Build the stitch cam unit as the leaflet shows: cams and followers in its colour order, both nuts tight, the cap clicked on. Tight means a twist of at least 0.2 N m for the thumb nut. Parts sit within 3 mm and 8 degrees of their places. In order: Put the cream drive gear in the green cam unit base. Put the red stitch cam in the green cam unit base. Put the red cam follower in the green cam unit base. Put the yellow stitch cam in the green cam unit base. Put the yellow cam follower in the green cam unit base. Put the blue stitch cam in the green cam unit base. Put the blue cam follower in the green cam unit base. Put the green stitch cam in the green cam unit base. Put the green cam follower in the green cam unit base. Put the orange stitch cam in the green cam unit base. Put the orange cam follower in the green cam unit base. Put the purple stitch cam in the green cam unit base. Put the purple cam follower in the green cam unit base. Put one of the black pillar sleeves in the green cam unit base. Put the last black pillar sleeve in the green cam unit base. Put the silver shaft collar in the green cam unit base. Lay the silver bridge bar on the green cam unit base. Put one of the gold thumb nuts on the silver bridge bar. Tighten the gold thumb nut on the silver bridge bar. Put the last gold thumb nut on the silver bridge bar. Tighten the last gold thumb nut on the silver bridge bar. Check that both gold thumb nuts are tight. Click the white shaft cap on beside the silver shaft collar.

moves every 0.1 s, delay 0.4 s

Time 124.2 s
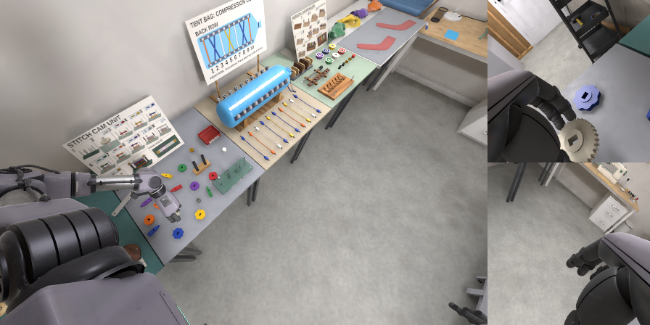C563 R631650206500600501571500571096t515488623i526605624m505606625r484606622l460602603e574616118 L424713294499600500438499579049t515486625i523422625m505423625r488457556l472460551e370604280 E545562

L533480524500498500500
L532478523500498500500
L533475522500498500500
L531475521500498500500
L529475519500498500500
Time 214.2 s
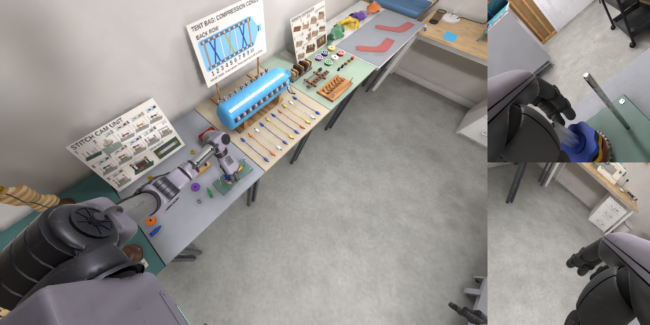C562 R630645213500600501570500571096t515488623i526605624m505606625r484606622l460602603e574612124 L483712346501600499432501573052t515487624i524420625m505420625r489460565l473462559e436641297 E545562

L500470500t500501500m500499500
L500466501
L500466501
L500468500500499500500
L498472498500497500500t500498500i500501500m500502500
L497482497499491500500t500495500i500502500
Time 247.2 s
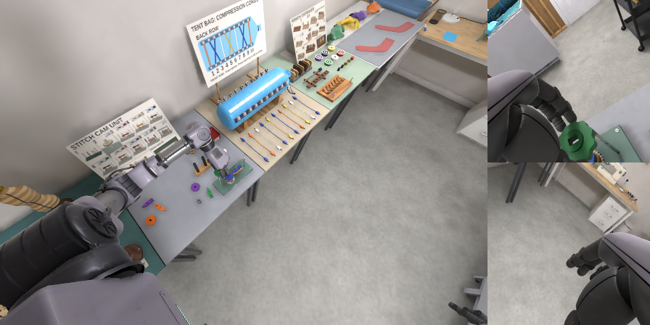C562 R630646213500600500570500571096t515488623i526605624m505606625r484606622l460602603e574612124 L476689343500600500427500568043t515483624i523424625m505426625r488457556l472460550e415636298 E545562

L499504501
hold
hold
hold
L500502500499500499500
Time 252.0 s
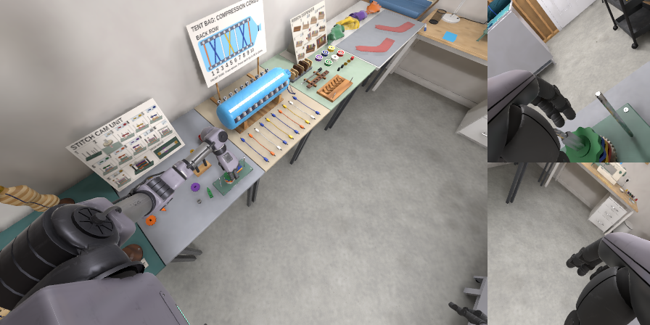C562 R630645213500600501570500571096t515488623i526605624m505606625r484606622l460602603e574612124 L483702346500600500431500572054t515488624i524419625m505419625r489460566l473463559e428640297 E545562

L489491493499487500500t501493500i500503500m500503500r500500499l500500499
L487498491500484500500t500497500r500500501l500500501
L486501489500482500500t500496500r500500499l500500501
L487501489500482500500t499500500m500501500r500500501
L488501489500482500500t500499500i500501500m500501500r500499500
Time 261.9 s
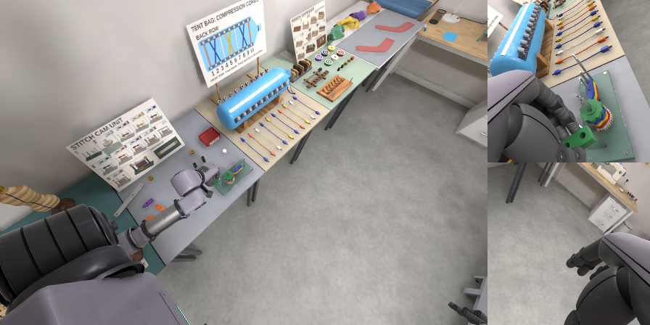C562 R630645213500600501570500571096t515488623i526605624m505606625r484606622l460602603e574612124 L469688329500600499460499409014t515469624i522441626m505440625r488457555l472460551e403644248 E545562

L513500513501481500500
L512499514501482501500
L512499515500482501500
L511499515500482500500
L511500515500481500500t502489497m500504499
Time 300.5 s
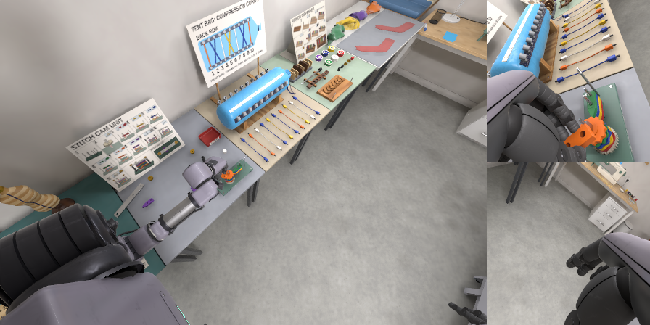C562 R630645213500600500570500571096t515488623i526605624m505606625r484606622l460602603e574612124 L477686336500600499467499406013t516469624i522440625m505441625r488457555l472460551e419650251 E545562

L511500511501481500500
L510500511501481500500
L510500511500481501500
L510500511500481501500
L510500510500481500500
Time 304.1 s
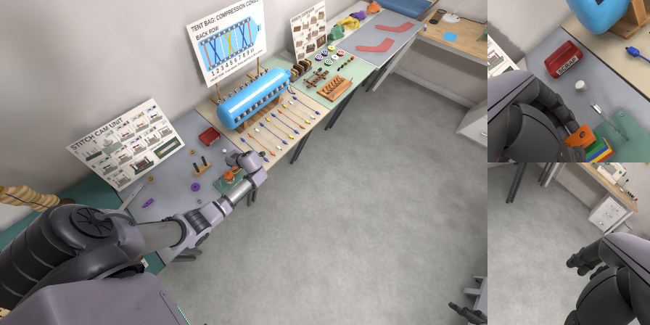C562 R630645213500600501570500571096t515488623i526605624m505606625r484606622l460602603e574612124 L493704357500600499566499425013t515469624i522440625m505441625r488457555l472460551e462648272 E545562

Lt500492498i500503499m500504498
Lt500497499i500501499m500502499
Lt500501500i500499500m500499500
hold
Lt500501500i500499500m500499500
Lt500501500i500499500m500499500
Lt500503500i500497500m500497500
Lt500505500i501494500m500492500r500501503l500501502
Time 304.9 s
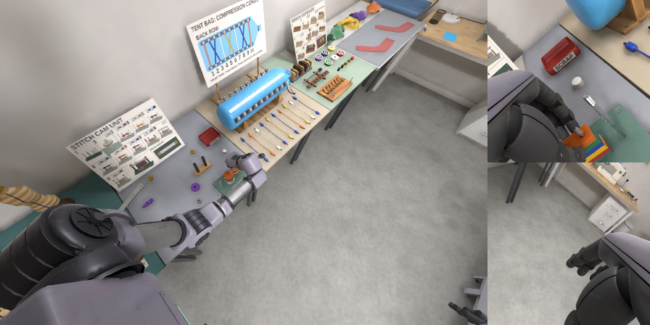C562 R630646213500600501570500571096t515488623i526605624m505606625r484606622l460602603e574612124 L493707357500600499566499425016t515470624i522439625m505440625r488457555l472460551e463648272 E545562

Lm500493500r500501505l501502505
Lt500502500r500501505l501502506
Lr500501506l500501505
Lr500501505l500500504
Lr500501504
hold
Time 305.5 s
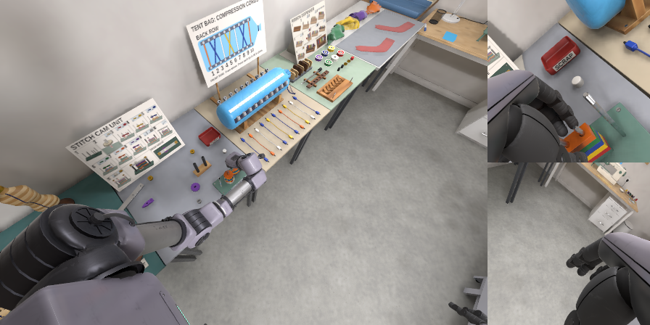C562 R630645213500600501570500571096t515488623i526605624m505606625r484606622l460602603e574612124 L493707357500600499566499425028t515475624i522433625m505432625r488458559l473462554e463648272 E545562

hold
L500492501i500499500r500500501
L500484500m500499500
L500474500
L499468500t500501500i500499500m500499500
L499464500
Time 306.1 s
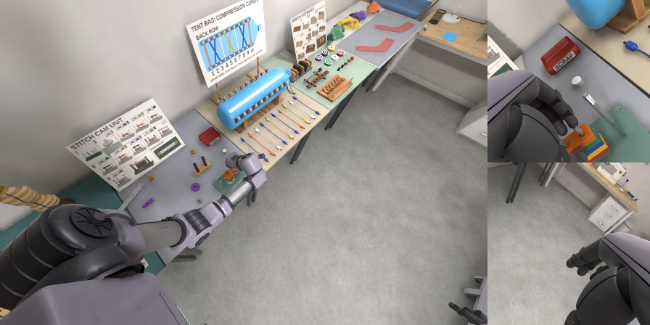C562 R630645213500600501570500571096t515488623i526605624m505606625r484606622l460602603e574612124 L493707357500600499566499425029t515475624i522432625m505431625r489460565l473462559e463648272 E545562

L498466500500502500500t500502500i500498500m500498500
L496477497499508500500
L493488495499514500500t500502500i500498500
L491497492500518500500t500502500i500498500m500498500
L491499492501519500500
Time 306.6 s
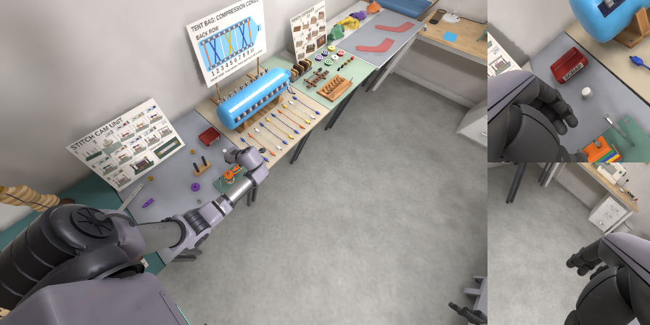C562 R630645213500600501570500571096t515488623i526605624m505606625r484606622l460602603e574612124 L493694357500600499566499425030t515476624i522431625m505430625r489460566l473462559e462648272 E545562

L491500492500520500500t500503500i500497500m500497500
L492500492500519500500t500502500i500498500m500499500
L492500492500520499500t500504500i500497500m500497500
L490501491500520499500t500502500i500499500m500499500
L489500492500519500500t500503500i500497500m500496500
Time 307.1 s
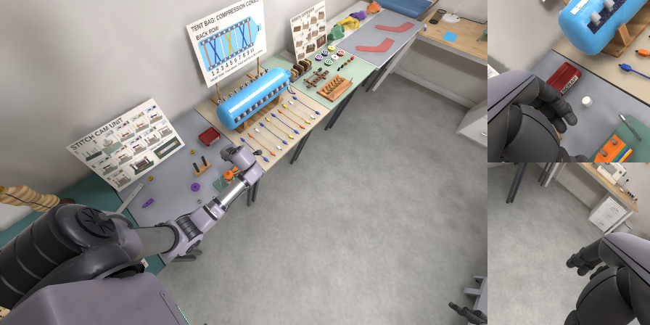C562 R630645213500600501570500571096t515488623i526605624m505606625r484606622l460602603e574612124 L489687354500600499544499410036t515479624i523428625m505427625r489460566l473462559e452652265 E545562

L489499492500519500500t500501500i500499500m500499500
L490498492500520499500t500504500i500496500m500496500
L490499492500520499500t500502500i500499500m500499500
L490500492500519500500t500504500i500496500m500496500
L490500491500519500500t500501500i500499500m500499500
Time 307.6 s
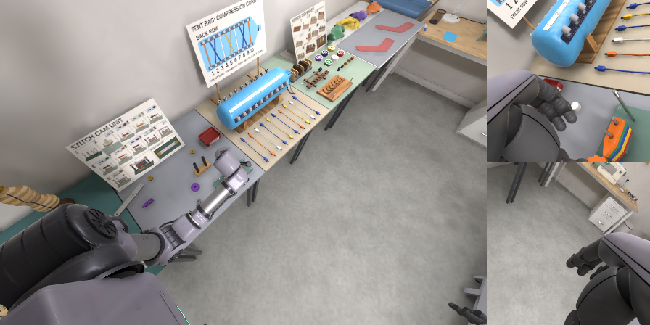C562 R630645213500600501570500571096t515488623i526605624m505606625r484606622l460602603e574612124 L485687350500600499514499401043t515482624i523424625m505424625r489460566l473462559e441653261 E545562

L490499491500520499500t500504500i500496500m500496500
L490499492500520499500t500501500i500499500m500499500
L488500494500520499500t500503500i500497500m500497500
L486501495499519500500
L484501496499519500500
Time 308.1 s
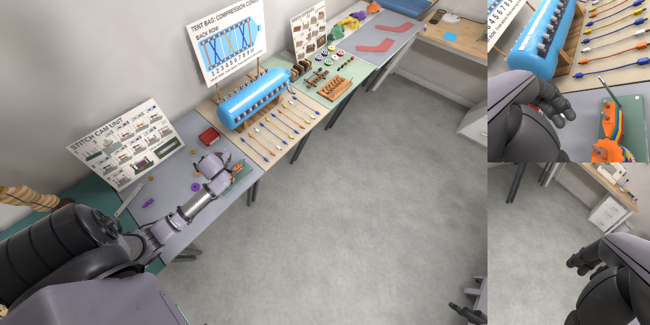C562 R630645213500600501570500571096t515488623i526605624m505606625r484606622l460602603e574612124 L479687345499600500476499403051t515486624i523420625m505420625r489460566l473462559e421650259 E545562

L483500496500519499500
L483501496500519499500
L483502495499518500500
L484502496499517500500
L483501496500518500500
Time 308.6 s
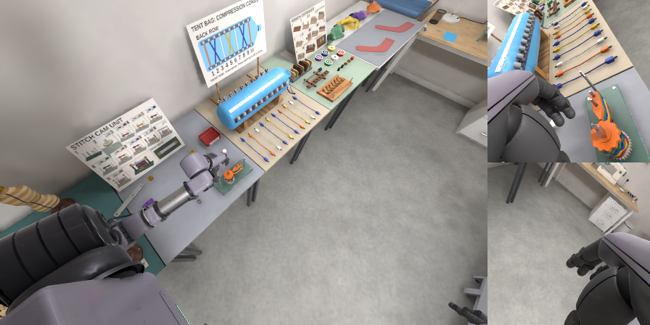C562 R630645213500600501570500571096t515488623i526605624m505606625r484606622l460602603e574612124 L473687342499600499444499417057t515489624i524417625m505417625r489460566l473462559e399641266 E545562

L484500497500518499500
L484500497500518499500
L485501497499517500500
L485502496499516500500
L485501496500517500500
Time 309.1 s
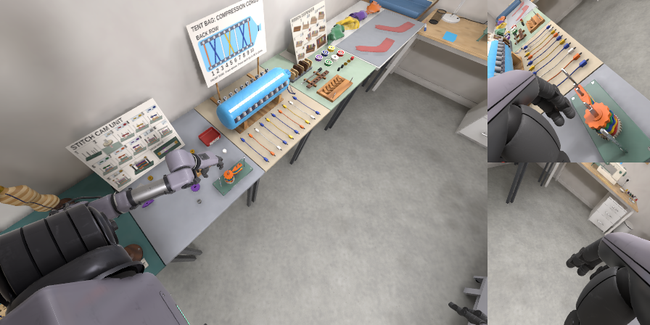C562 R630645213500600501570500571096t515488623i526605624m505606625r484606622l460602603e574612124 L465688340499600499422499437057t515489624i524417625m505417625r489460566l473462559e384627275 E545562

L484501497500517500500
L486501497500516500500
L487501497499515500500
L488501497499514500500
L489502498500512500500
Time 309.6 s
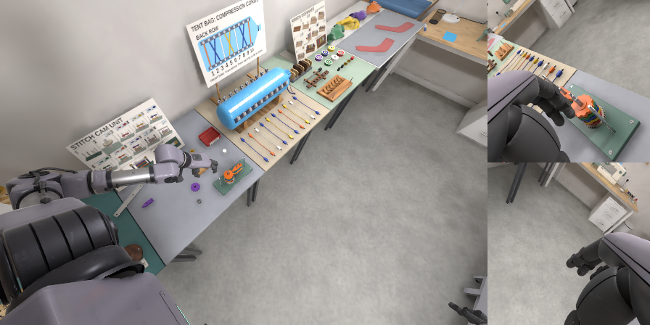C562 R630645213500600501570500571096t515488623i526605624m505606625r484606622l460602603e574612124 L457688338499600500407499464057t515489624i524417625m505417625r489460566l473462559e373606289 E545562

L490504498500511500500
L491505498499509500500
L491505499499508500500
L491505499500508501500
L490505499500509501500
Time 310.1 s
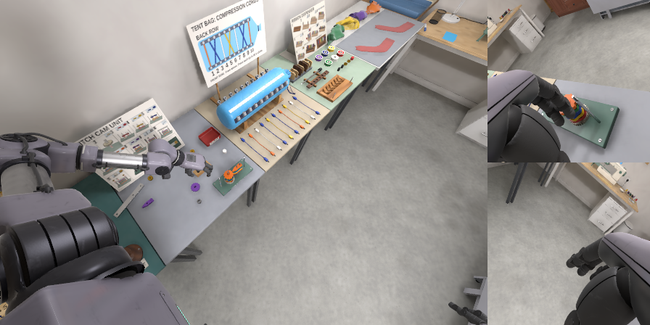C562 R630645213500600501570500571096t515488623i526605624m505606625r484606622l460602603e574612124 L451689337499600500401499489057t515489624i524417625m505417625r489460566l473462559e374588303 E545562

L490507499500510500500
L489508499499511500500
L488509499499512500500
L485510499500514500500
L484513499500516500500
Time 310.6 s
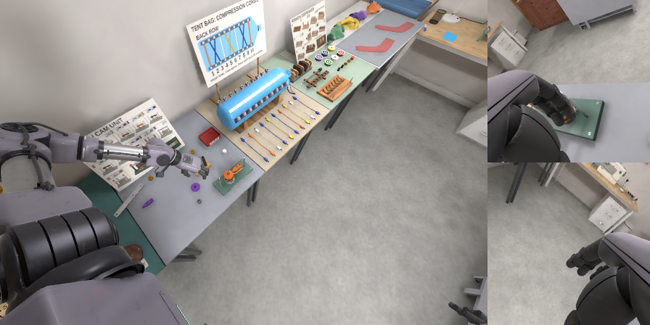C562 R630645213500600501570500571096t515488623i526605624m505606625r484606622l460602603e574612124 L446692336499600500400499504057t515489624i524417625m505417625r489460566l473462559e376585306 E545562

L487518499500512500500
L493523499500507500500
L496526499
L498528499
L499529500
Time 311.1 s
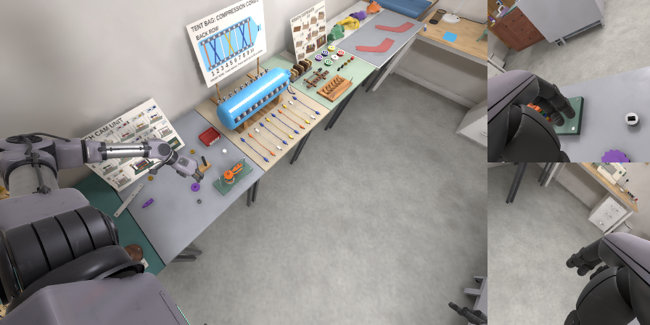C562 R630646213500600501570500571096t515488623i526605624m505606625r484606622l460602603e574612124 L439697336499600500404500527057t515489624i524417625m505417625r489460566l473462559e376594302 E545562

L500530500
L501525500
L501517500
L500509501
hold
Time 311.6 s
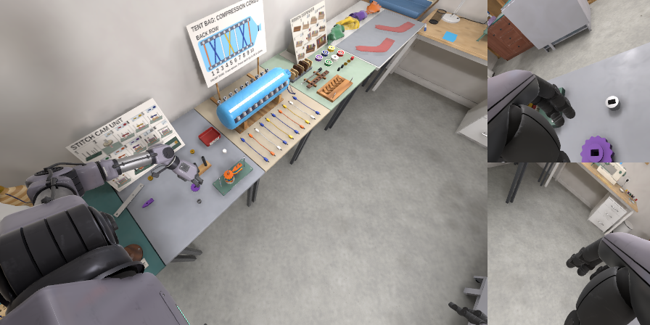C562 R630646213500600500570500571096t515488623i526605624m505606625r484606622l460602603e574612124 L437710335500600500406500533057t515489624i524417625m505417625r489460566l473462559e380614291 E545562

hold
hold
L500502500
L500505500
L501507500
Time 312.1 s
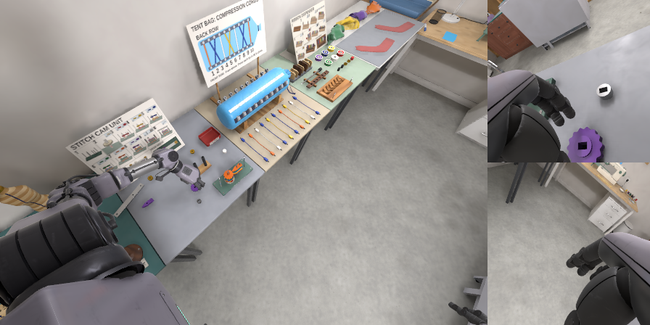C562 R630645213500600501570500571096t515488623i526605624m505606625r484606622l460602603e574612124 L438718335500600500406500533057t515489624i524417625m505417625r489460566l473462559e386623288 E545562

L502508500
L501510500
L500510500
L500508500
L500506500
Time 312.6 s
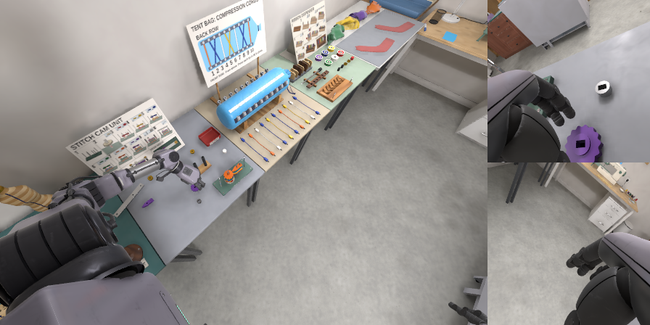C562 R630645213500600501570500571096t515488623i526605624m505606625r484606622l460602603e574612124 L438720335500600500406500533057t515489624i524417625m505417625r489460566l473462559e388625287 E545562

hold
hold
hold
hold
Lt500496500i500504500m500504500
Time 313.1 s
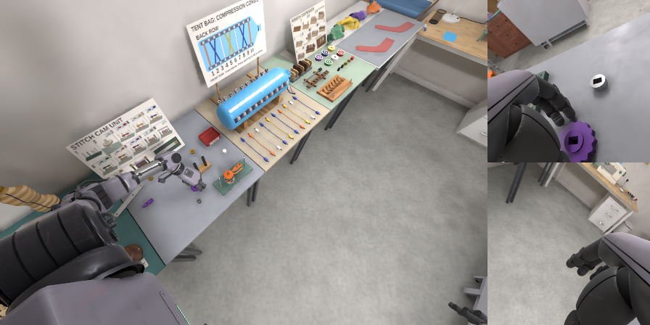C562 R630645213500600501570500571096t515488623i526605624m505606625r484606622l460602603e574612124 L438724335500600500406500533057t515489624i524417625m505417625r489460566l473462559e391628287 E545562

Lt500494500i499505500m500505500
Li500505500m500505500
Lt500496500i500505500m500505500
Lt500496500i500505500m500505500
Lt500501500i500499500m500505500
Lm500505500
Lt500497500i500501500m500501500
Lt501491499i500505500m500502499r500500498l500500499
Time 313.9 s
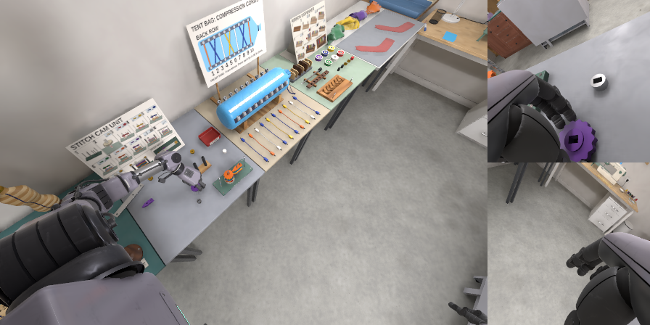C562 R630645213500600501570500571096t515488623i526605624m505606625r484606622l460602603e574612124 L438724335500600500406500533047t515484624i523423625m505422625r489460566l473462559e391628287 E545562

L500501500t501486498i499507499m500503498r500500497l500500497
Lm500505498
Lt501488498i500506499m500506499r500500497l500500498
Lr500500497l500500498
Ll500500498
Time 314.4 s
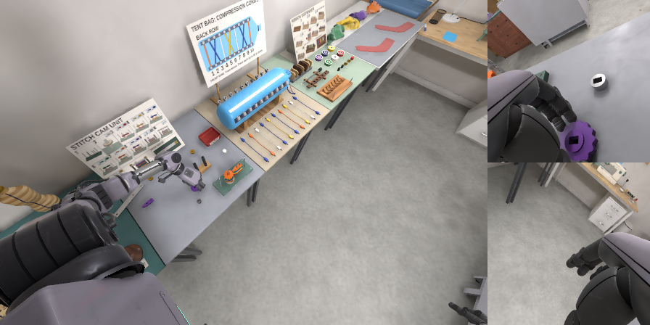C562 R630645213500600501570500571096t515488623i526605624m505606625r484606622l460602603e574612124 L438724335499600500406500533044t515483624i523424625m505425625r489460565l473462559e391628287 E545562

Lr500500497l500500498
hold
Lr500499497l500499498
hold
hold
L500496500r500499498l500499498
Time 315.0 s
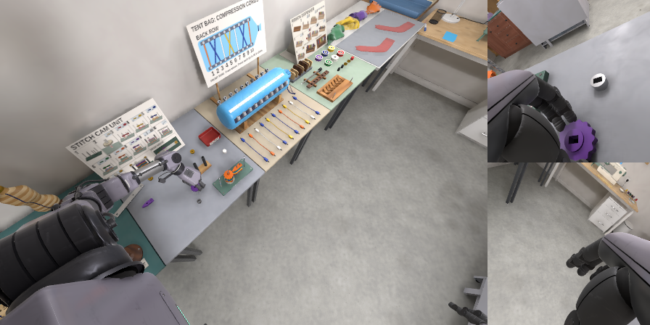C562 R630645213500600501570500571096t515488623i526605624m505606625r484606622l460602603e574612124 L438724335500600500406500533043t515483624i523424625m505426625r489460560l473462554e391628287 E545562

L500492500
L500489500
L499489500
L499489500
L499490500
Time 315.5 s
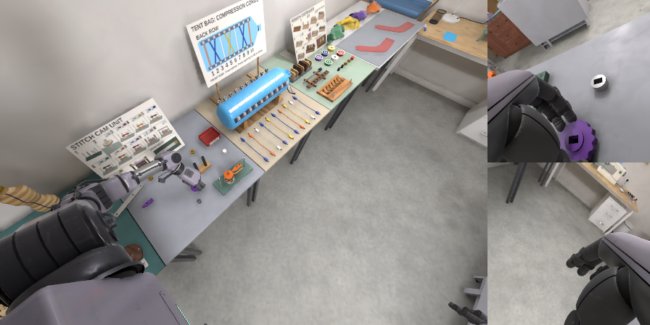C562 R630645213500600501570500571096t515488623i526605624m505606625r484606622l460602603e574612124 L438723335499600500406500533043t515483624i523424625m505425625r488458556l472460551e389627287 E545562

L500494500
hold
hold
hold
L501494500
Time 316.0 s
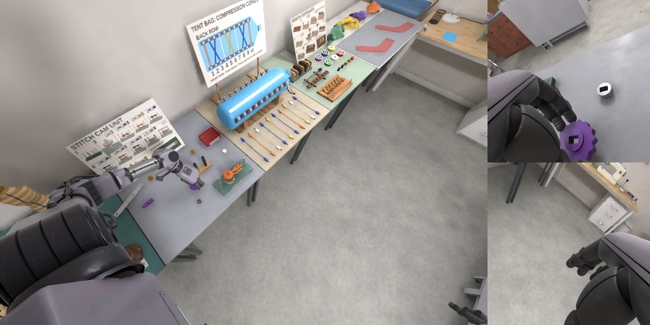C562 R630645213500600501570500571096t515488623i526605624m505606625r484606622l460602603e574612124 L438718335499600500406499533043t515483624i523424625m505425625r488458556l472460551e386623288 E545562

L503486499
L504477499t500488498r500499500l500499500
L506471498
L508467498
L512468498
L521468498499501500500
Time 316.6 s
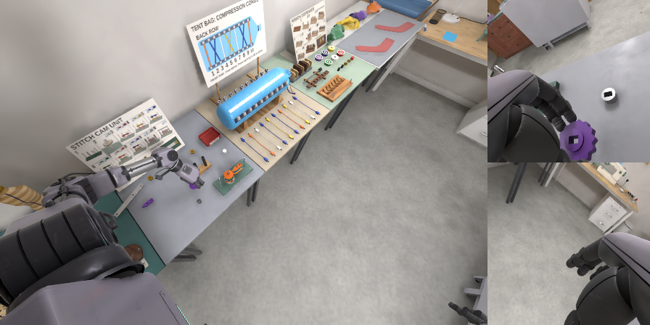C562 R630645213500600501570500571096t515488623i526605624m505606625r484606622l460602603e574612124 L439713335499600500406499533043t515482624i523424625m505425625r488458556l472460551e382618290 E545562

L530467499
L535468501500502500500
L535472503
L530483505
L527493508
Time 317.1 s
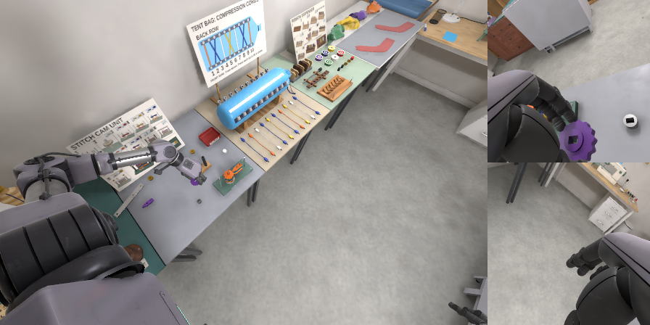C562 R630646213500600501570500571096t515488623i526605624m505606625r484606622l460602603e574612124 L446698334499600500406499534043t514482624i523424625m505425625r488457556l472459551e377605296 E545562

L525499510
L526500511
L527500512
L528501513
L529501513
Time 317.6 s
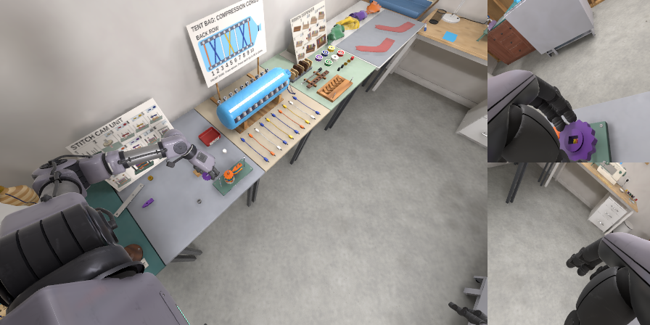C562 R630645213500600500570500571096t515488623i526605624m505606625r484606622l460602603e574612124 L461688337499600500406499535043t514482624i523424625m505425625r488457556l472459551e382611298 E545562

L529502513
L525504510
L520507508
L510508504500500500500
L505507501
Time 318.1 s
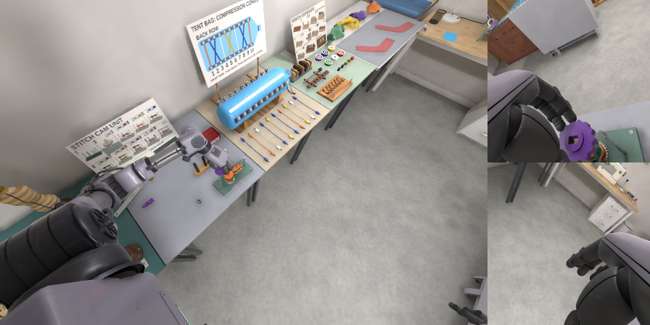C562 R630645213500600500570500571096t515488623i526605624m505606625r484606622l460602603e574612124 L475688343499600500406499535043t514482624i523424625m505425625r488457556l472459551e399629295 E545562

L500504500
hold
hold
Lt502489498m500506498
hold
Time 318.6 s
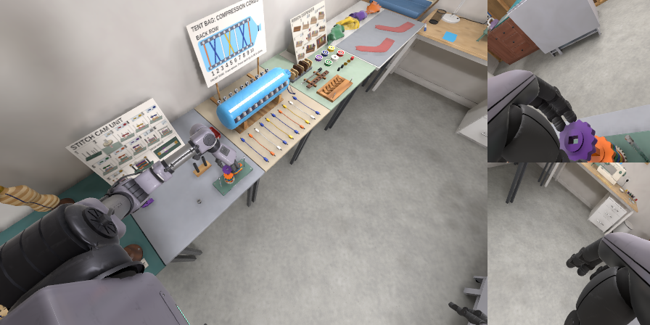C562 R630645213500600501570500571096t515488623i526605624m505606625r484606622l460602603e574612124 L482692346499600499406500535043t514482624i523424625m505425625r488457556l472459551e412637294 E545562

L500502500
L501505499500499500500
L501509499
L500512499
L500512499
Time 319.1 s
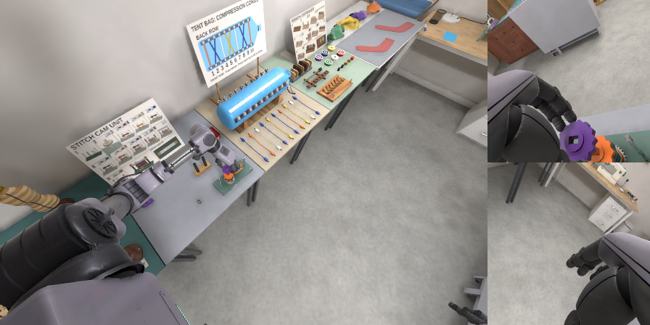C562 R630645213500600501570500571096t515488623i526605624m505606625r484606622l460602603e574612124 L482692346499600500406499535043t515483624i523424625m505426625r488457556l472459551e412637294 E545562

L500511500
L500510500
L500509500
L501508500
L500508500
